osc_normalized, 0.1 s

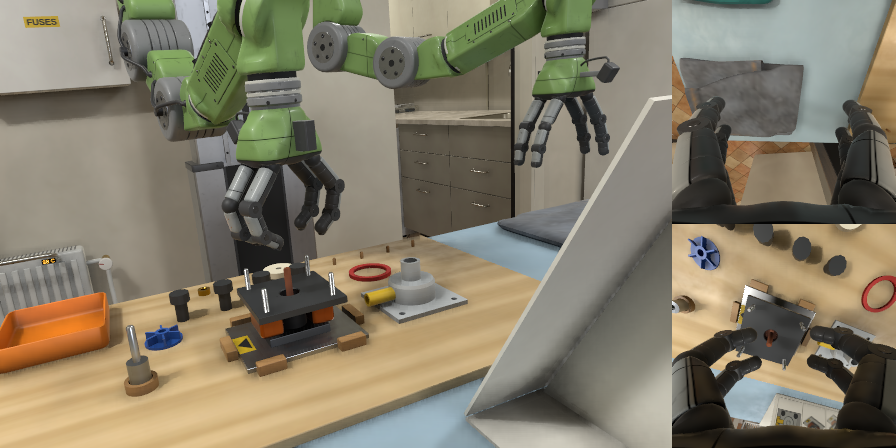R 550 -122 124, -2 0 -100, -38 93 0, 53, tips 18 -35 134, 18 34 134, -18 34 134, -18 -34 134. L 478 386 153, 0 0 -100, 0 -100 0, 126, tips 18 74 147, 18 -74 147, -18 -74 147, -18 74 147. Base. Camera 1091 -290 280, -89 38 -25, 41 91 -9

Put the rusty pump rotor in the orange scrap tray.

[0.061, -0.011, -0.006, -0.001, 0.002, 0.038, 0.15, 0.000, 0.000, 0.000, 0.000, 0.000, 0.000, 0.000, 0.000, 0.000, 0.000, 0.000, 0.000, 0.000, 0.000, 0.000, 0.000, 0.000, 0.000, -1.00, 0.000, 0.000, 0.000, 0.000, 0.000, 0.000, 0.000, 0.000, 0.000, 0.000, 0.000, 0.000, 0.000, 0.000, 0.000]
